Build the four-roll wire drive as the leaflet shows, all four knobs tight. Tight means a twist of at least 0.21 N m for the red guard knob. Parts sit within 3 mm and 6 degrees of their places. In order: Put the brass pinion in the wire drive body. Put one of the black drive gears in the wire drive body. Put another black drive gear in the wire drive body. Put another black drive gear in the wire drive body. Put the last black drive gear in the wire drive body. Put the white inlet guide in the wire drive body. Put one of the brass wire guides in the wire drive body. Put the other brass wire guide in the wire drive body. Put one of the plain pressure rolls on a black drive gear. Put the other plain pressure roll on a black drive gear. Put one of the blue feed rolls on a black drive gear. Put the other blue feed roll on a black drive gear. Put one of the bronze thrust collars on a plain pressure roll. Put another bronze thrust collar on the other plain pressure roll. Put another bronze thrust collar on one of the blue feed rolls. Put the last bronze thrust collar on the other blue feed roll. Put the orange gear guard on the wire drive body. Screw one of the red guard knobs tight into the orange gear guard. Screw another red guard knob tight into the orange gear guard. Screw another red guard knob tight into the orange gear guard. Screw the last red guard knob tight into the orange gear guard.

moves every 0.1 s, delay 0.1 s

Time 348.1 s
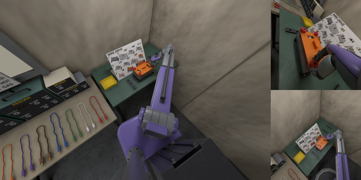C559 R546672432500600500401500516024t514529622i524569623m506568623r491531578l482532570e567620407

R500499499500502500500t504527488i498483496m500484493l502499496
R500499499500502500500t504528487i498483495m500484493r500499496
R500499499500509500500i498483495m499484493r500499496l502499496
R500499498500519500500m499484494r500499496l501499496
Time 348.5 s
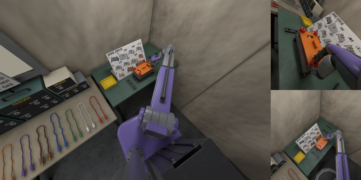C559 R546672432500600500402500519020t514531621i524566623m507565622r492530575l483531566e567621406

R500499498500529499500r500499496l501499496
R500499499500535499500t507528488r500499496l501500496
R500499499501537500500m499483493r500499496
R500499499501538500500t510528487r500499496l501500498
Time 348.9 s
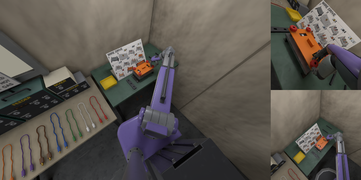C559 R546672432500600499416501555019t510531621i525565622m507566623r492529570l484530561e563620395

R500499499501539500500t511528487i496485496r500499496l500500498
R500499499501539500500
R500499499501533500500t514528487r500500496l500501499
R500499500500523499500t516528487m499481492l500501499
